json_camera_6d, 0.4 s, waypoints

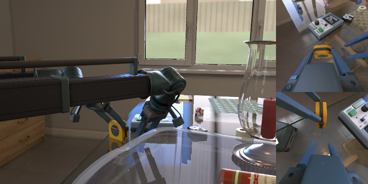R 13 155 868, -35 78 53, 74 -12 66, 44. L -81 106 922, 47 59 65, 75 11 -65, 63. Camera 335, 0 -98 -18
{"right": {"position": [0.013, 0.155, 0.868], "rotation": [-0.572, -0.621, 0.537, 0.744, -0.116, 0.658], "gripper": 0.044}, "left": {"position": [-0.081, 0.106, 0.922], "rotation": [0.455, -0.799, 0.393, 0.755, 0.112, -0.646], "gripper": 0.063}}

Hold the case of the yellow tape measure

{"right": {"position": [-0.009, 0.152, 0.894], "rotation": [-0.576, -0.613, 0.540, 0.743, -0.118, 0.659], "gripper": 0.044}, "left": {"position": [-0.077, 0.103, 0.934], "rotation": [0.519, -0.787, 0.334, 0.673, 0.136, -0.727], "gripper": 0.058}}
